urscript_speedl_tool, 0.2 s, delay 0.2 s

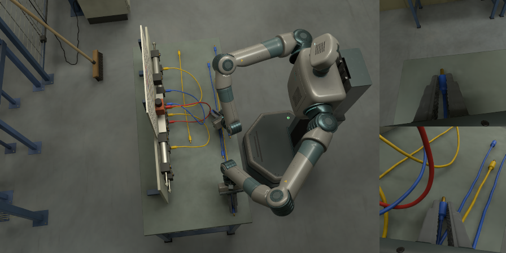R 68 1848 847, -40 64 65, 85 0 52, 14. L 162 1848 273, 11 70 -70, -99 0 -16, 15. Base. Camera 2715, -4 93 38, 100 4 0

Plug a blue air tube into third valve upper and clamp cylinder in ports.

speedl(in_tool([0.131, 0.043, -0.105, 0.15, -0.02, -0.13]), a=5) # right
rq_move(255) # right
speedl(in_tool([0.059, 0.004, -0.174, -0.21, -0.01, 0.20]), a=5) # left
rq_move(254) # left
set_base([0.000, 0.000, 0.00])
